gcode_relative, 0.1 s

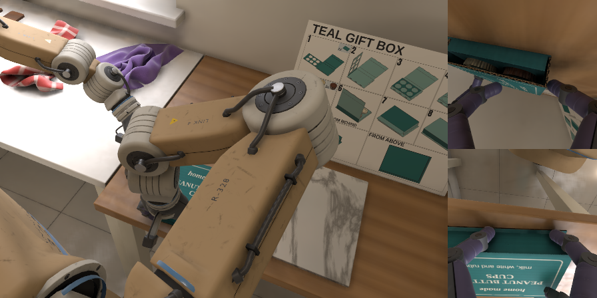R 313 -100 19, 20 6 -98, -25 97 0, 73, tips 0 -45 146, 0 45 146. L 420 -27 41, -6 -83 -56, 95 13 -29, 58, tips 0 40 140, 0 -34 140. Base. Camera 17 -355 710, 58 30 -76, 53 -85 6

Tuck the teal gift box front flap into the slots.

T1 G91 G1 X0.0 Y0.0 Z0.0 A0.0 B0.0 C0.0 S73.5
T2 G91 G1 X-0.2 Y0.2 Z0.5 A0.0 B0.0 C0.0 S61.1
